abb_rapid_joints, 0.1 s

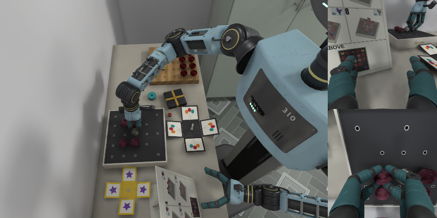R joints 29 56 -43 103 59 -89 -36, 439 -306 839, 0 0 -100, 34 94 0, 5, tips 19 -7 128, 19 13 130, -19 6 128, -19 -11 130. L joints -47 30 -30 117 -146 -14 -125, 275 63 815, 80 -54 -26, -56 -83 0, 112, tips 19 66 131, 19 -66 131, -19 -66 131, -19 66 131. Torso joints 730. Base. Camera 483 142 1642, -20 -49 -85, -92 39 -1
T_ROB_R: MoveAbsJ [29.4,56.1,-42.9,102.8,59.4,-88.7,-36.3], vmax, fine, tool0;
T_ROB_R: g_MoveTo 4.6;
T_ROB_R: Set_thumb [19.0,-7.4,128.2];
T_ROB_R: Set_index [18.6,13.4,130.0];
T_ROB_R: Set_middle [-18.6,6.1,127.9];
T_ROB_R: Set_ring [-18.6,-10.7,129.8];
T_ROB_L: MoveAbsJ [-46.8,30.2,-29.6,117.3,-146.0,-13.9,-124.7], vmax, fine, tool0;
T_ROB_L: g_MoveTo 111.7;
T_ROB_L: Set_thumb [18.6,66.1,131.1];
T_ROB_L: Set_index [18.6,-66.1,131.0];
T_ROB_L: Set_middle [-18.6,-66.1,131.1];
T_ROB_L: Set_ring [-18.6,66.1,131.0];
Set_torso [729.9];
Set_base [0.0,0.0,0.0];

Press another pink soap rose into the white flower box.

T_ROB_R: MoveAbsJ [29.1,55.8,-43.2,102.3,59.2,-88.2,-36.5], vmax, fine, tool0;
T_ROB_R: g_MoveTo 0.1;
T_ROB_R: Set_thumb [18.8,-5.8,127.5];
T_ROB_R: Set_index [18.6,3.5,126.1];
T_ROB_R: Set_middle [-18.6,2.2,126.2];
T_ROB_R: Set_ring [-18.6,0.1,125.5];
T_ROB_L: Set_thumb [18.6,66.1,131.0];
T_ROB_L: Set_index [18.6,-66.2,131.0];
T_ROB_L: Set_middle [-18.6,-66.2,131.0];
